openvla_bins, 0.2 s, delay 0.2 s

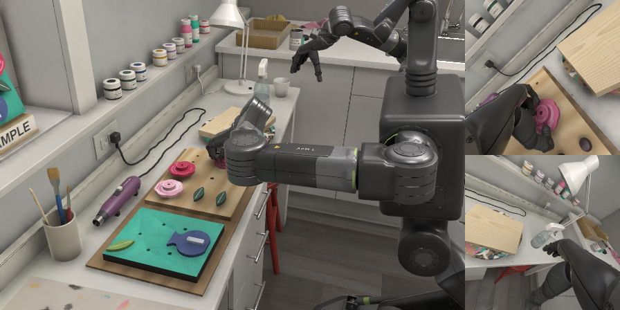R 253 -278 1516, -1 87 49, -66 -38 65, 96, tips 15 -12 123, 21 106 124, 4 106 125, -13 107 122, -28 104 102. L -23 23 1384, 0 87 50, 92 19 -34, 30, tips 16 -15 107, 16 -79 108, 7 -43 74, -10 -41 66, -21 -39 59. Base. Camera 1500, 1 -87 -50

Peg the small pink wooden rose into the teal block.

128 128 128 128 128 128 255 128 128 128 128 128 128 128 128 128 128 128 128 128 128 128 128 128 128 128 128 128 53 129 126 128 129 131 128 128 128 128 128 128 128 128 128 128 128 128 128
